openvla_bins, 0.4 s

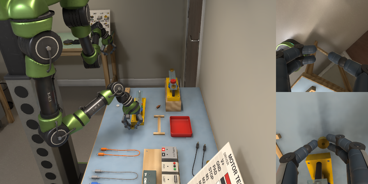R -28 180 1280, 5 86 51, -99 -2 13, 18, tips 0 -17 145, 12 17 146, -12 18 147. L -230 -297 1906, 5 86 51, 88 -28 38, 22, tips 0 20 130, 12 -19 130, -12 -19 131. Base. Camera 851, -5 -86 -51

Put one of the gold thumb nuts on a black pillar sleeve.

128 128 128 128 128 128 6 128 128 128 128 127 128 128 128 128 128 128 128 128 128 128 45 128 128 128 128 128 128 128 128 128 128 128 128
